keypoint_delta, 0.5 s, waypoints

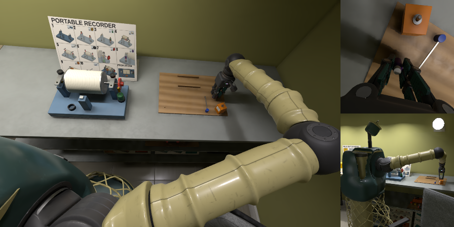R 354 703 563, 0 100 0, -98 0 -19, 22. Base. Camera 752, 10 86 50, 99 -11 0

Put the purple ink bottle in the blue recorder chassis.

R475470495478500496522500504 B500500500
